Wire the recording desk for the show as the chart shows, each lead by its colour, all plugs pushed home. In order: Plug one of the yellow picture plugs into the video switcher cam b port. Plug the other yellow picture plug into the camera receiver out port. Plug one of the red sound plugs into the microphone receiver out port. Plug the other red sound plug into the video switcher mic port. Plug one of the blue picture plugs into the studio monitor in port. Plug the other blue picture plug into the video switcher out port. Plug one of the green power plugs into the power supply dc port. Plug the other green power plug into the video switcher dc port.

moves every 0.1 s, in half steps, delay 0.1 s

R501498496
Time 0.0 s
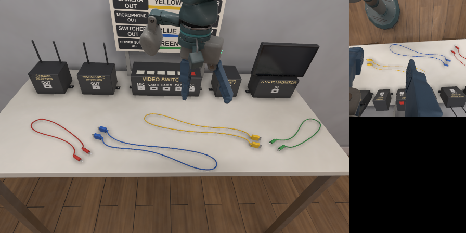C543 R513584357500600500405500530090e573487290

R506500500500502500500
R512504503500506500500
R521510507500510500500
R528516511500514500496
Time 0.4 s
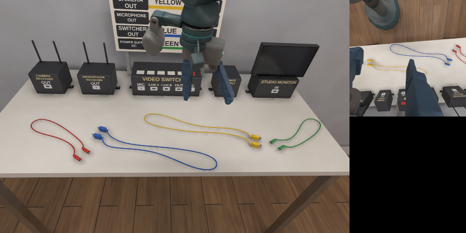C543 R515585358500600500406500533090e573487291

R537524515502518500500
R547530520502522500497
R551534525500526500500
R555538526500528500497
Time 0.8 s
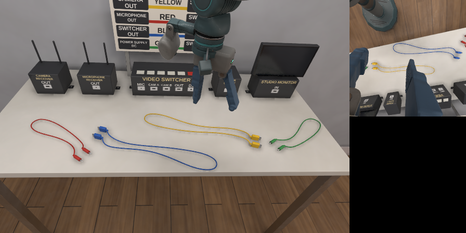C543 R523591362500600500411500546083e575487293

R555542526500530500500
R556542524500530500500
R557540527500528498500
R560538525502528499495
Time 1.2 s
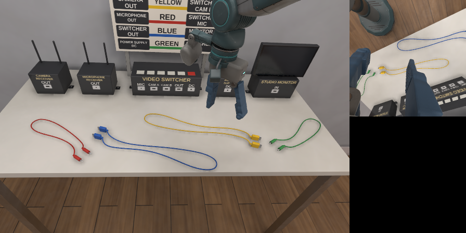C543 R534601368500600499424500565080e578489298

R560536525502530500500
R560536525500530500500
R557538527500528498500
R557540527502528499495
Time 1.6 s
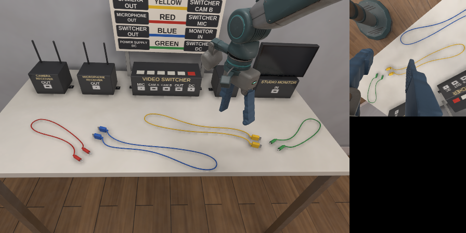C543 R547609374500600499439500580075e582491303

R558540525502530500500
R560538525500530500497
R559536529500528498500
R559536529500528498500
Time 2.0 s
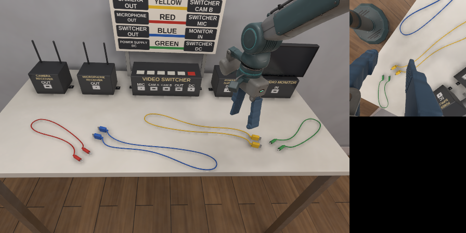C543 R559618380500600499458501591067e586495310

R559538527502530500500
R560540525502530500495
R560540525500528498500
R557540527500528498500
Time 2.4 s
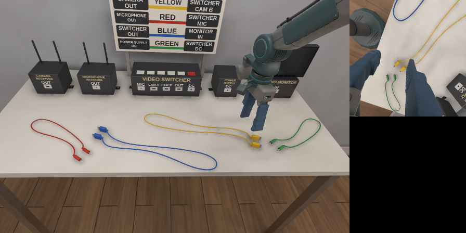C543 R571627387499600499479500598062e590499317

R557542529502530500500
R555542526502530500495
R552544523502528499500
R545546519500526498500
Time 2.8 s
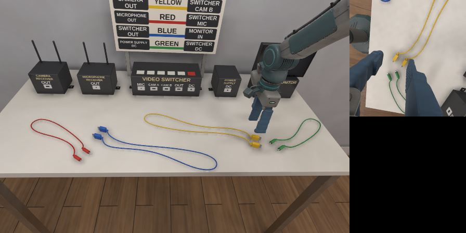C543 R583637393499600499500501600057e596506324

R531544516500522500500
R520542511502518500500
R511532507502514499500
R508524502500512498497
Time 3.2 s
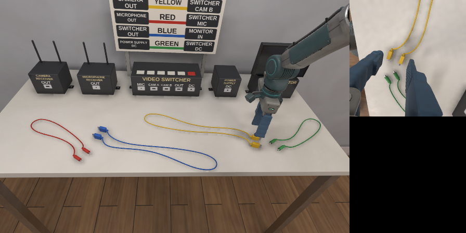C543 R589646396499600499515501599057e599513330

R504512499
R502504499502502500500
hold
hold
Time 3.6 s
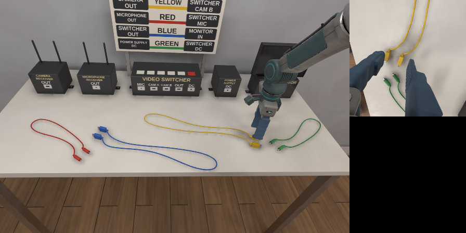C543 R590650397500600500520500598054e599515332

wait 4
R503494497
hold
hold
R501496496
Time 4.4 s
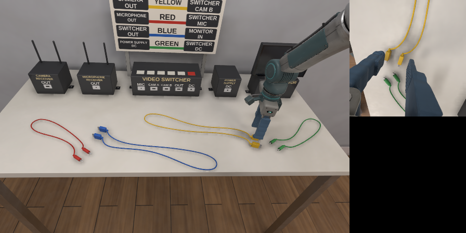C543 R590649397500600500520500598054e599515332

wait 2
R501498496
R500498492500502500496
R500500490502502499500
R499500487506500500490
